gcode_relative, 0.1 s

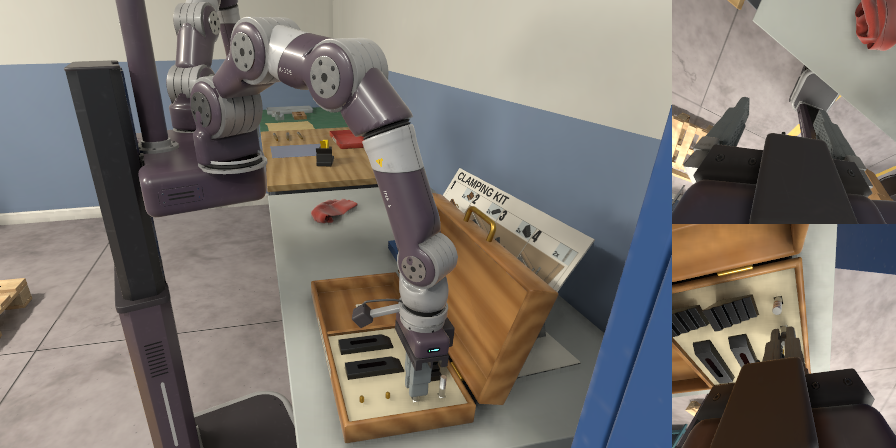R 224 -585 66, 0 0 -100, -27 -96 0, 8. L 243 412 254, 0 1 -100, 18 -98 -1, 94. Base. Camera -110 -999 572, 39 83 -40, 90 -44 -1

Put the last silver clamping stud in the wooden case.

T1 G91 G1 X0.2 Y0.1 Z1.5 A-0.1 B0.0 C0.0 S28.4
T2 G91 G1 X0.1 Y-0.3 Z0.1
